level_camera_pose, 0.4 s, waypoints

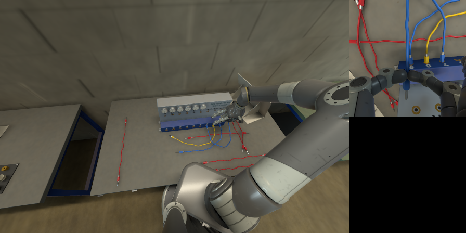R 395 743 454, -3 100 0, -100 -3 1, 0, tips 0 -13 158, 30 109 169, 0 9 160, -30 108 169. Base. Head 24 56. Camera 1697, 0 83 55, 100 0 0
R599686363497600500400497501000t500500500i500500500m500500500r500500500 B500500500 E500500

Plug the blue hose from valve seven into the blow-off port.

R595685368497600501401497489000t500503498i500504497m500494497r500506496
